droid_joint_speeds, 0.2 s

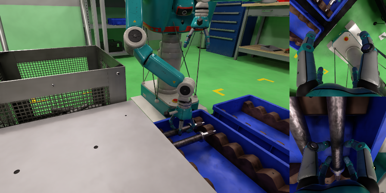R joints 44 26 -60 59 46 -60 -93, 453 -223 263, 0 0 -100, -70 71 0, 49, tips 0 -31 123, 31 0 123, 0 31 123, -31 0 124. L joints 95 15 -80 113 -101 87 28, 287 -42 610, 0 0 -100, 0 -100 0, 126, tips 0 73 123, 73 0 123, 0 -73 123, -73 0 123. Torso joints 167. Camera 936 -657 745, -80 40 -45, 44 90 1

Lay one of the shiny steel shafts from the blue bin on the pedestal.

[0.00, 0.00, 0.00, 0.00, 0.00, 0.00, 0.00, 0.66, 0.000, -0.015, 0.001, -0.017, 0.000, 0.000, 0.000, -0.009, 0.000, -0.008, 0.000, 0.001, 0.00, 0.00, 0.00, 0.00, 0.00, 0.00, 0.00, 0.00, 0.000, 0.000, 0.000, 0.000, 0.000, 0.000, 0.000, 0.000, 0.000, 0.000, 0.000, 0.000, 0.000]
